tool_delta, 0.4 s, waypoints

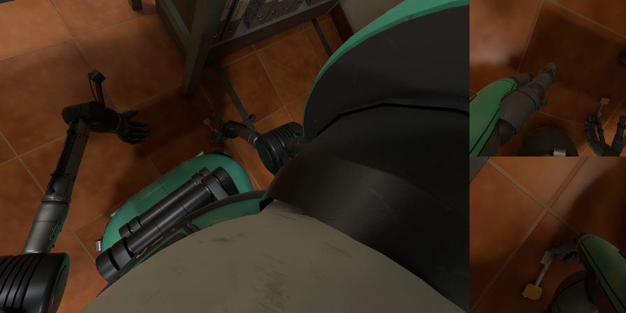R 218 895 203, -38 72 58, 35 69 -63, 96, tips 15 -12 123, 21 106 124, 4 107 125, -12 107 121, -29 104 102. L -42 696 142, 90 42 5, 42 -91 3, 0, tips 65 -96 79, 23 -80 105, 5 -84 111, -13 -79 106, -32 -69 91. Base. Head -40 62. Camera 949, 33 94 6, 94 -33 0

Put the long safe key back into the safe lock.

R500500500500500500500t500500500i499500500m500499500r500500500l500500500 L500500500i500500500m500500500r500500500l500500501 B508501500 E499500
